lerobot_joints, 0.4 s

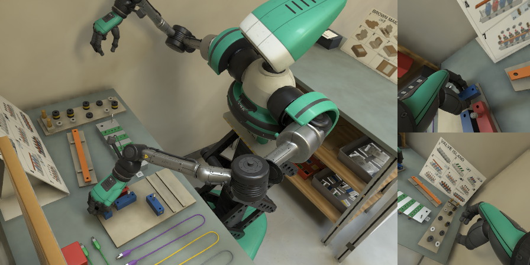R joints 29 67 18 110 73 -98 7, 448 -428 1123, 1 1 -100, 99 10 1, 30, tips 15 24 124, 24 69 125, 6 69 125, -10 40 66, -21 39 59. L joints 94 20 -103 76 53 -67 82, 631 53 886, 0 0 -100, -97 -22 0, 19, tips 15 -30 124, 24 -64 125, 6 -65 125, -10 -41 57, -21 -40 52. Torso joints 259. Base. Camera 800 638 1801, -46 -57 -68, -85 50 16
{"right_j1.pos": 28.7, "right_j2.pos": 66.7, "right_j3.pos": 17.6, "right_j4.pos": 109.6, "right_j5.pos": 73.0, "right_j6.pos": -97.8, "right_j7.pos": 7.4, "right_grip.pos": 31, "right_thumb_x.pos": 14.8, "right_thumb_y.pos": 24.0, "right_thumb_z.pos": 124.0, "right_index_x.pos": 23.6, "right_index_y.pos": 68.8, "right_index_z.pos": 125.4, "right_middle_x.pos": 6.0, "right_middle_y.pos": 68.8, "right_middle_z.pos": 125.3, "right_ring_x.pos": -10.1, "right_ring_y.pos": 40.4, "right_ring_z.pos": 66.3, "right_little_x.pos": -21.1, "right_little_y.pos": 39.5, "right_little_z.pos": 59.4, "left_j1.pos": 93.9, "left_j2.pos": 19.9, "left_j3.pos": -102.9, "left_j4.pos": 76.3, "left_j5.pos": 53.2, "left_j6.pos": -66.5, "left_j7.pos": 82.0, "left_grip.pos": 20, "left_thumb_x.pos": 14.9, "left_thumb_y.pos": -30.1, "left_thumb_z.pos": 124.0, "left_index_x.pos": 23.8, "left_index_y.pos": -64.2, "left_index_z.pos": 125.1, "left_middle_x.pos": 6.4, "left_middle_y.pos": -64.8, "left_middle_z.pos": 124.9, "left_ring_x.pos": -10.2, "left_ring_y.pos": -40.6, "left_ring_z.pos": 57.5, "left_little_x.pos": -21.2, "left_little_y.pos": -40.0, "left_little_z.pos": 51.6, "t1.pos": 258.9, "forward.pos": 0.0, "left.pos": 0.0, "turn_left.pos": 0.0}

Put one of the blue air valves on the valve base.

{"right_j1.pos": 28.7, "right_j2.pos": 66.6, "right_j3.pos": 17.6, "right_j4.pos": 109.6, "right_j5.pos": 73.0, "right_j6.pos": -97.8, "right_j7.pos": 7.4, "right_grip.pos": 31, "right_thumb_x.pos": 15.1, "right_thumb_y.pos": 23.6, "right_thumb_z.pos": 124.4, "right_index_x.pos": 23.8, "right_index_y.pos": 69.0, "right_index_z.pos": 124.6, "right_middle_x.pos": 6.0, "right_middle_y.pos": 68.9, "right_middle_z.pos": 125.4, "right_ring_x.pos": -10.2, "right_ring_y.pos": 40.8, "right_ring_z.pos": 66.4, "right_little_x.pos": -21.5, "right_little_y.pos": 39.5, "right_little_z.pos": 59.3, "left_j1.pos": 96.7, "left_j2.pos": 21.2, "left_j3.pos": -100.5, "left_j4.pos": 78.3, "left_j5.pos": 55.5, "left_j6.pos": -69.8, "left_j7.pos": 79.8, "left_grip.pos": 5, "left_thumb_x.pos": 16.7, "left_thumb_y.pos": -44.1, "left_thumb_z.pos": 119.9, "left_index_x.pos": 22.8, "left_index_y.pos": -57.8, "left_index_z.pos": 123.2, "left_middle_x.pos": 5.7, "left_middle_y.pos": -59.5, "left_middle_z.pos": 122.5, "left_ring_x.pos": -10.0, "left_ring_y.pos": -42.2, "left_ring_z.pos": 56.0, "left_little_x.pos": -21.5, "left_little_y.pos": -41.7, "left_little_z.pos": 51.1, "t1.pos": 258.9, "forward.pos": 0.1, "left.pos": 0.1, "turn_left.pos": 0.0}
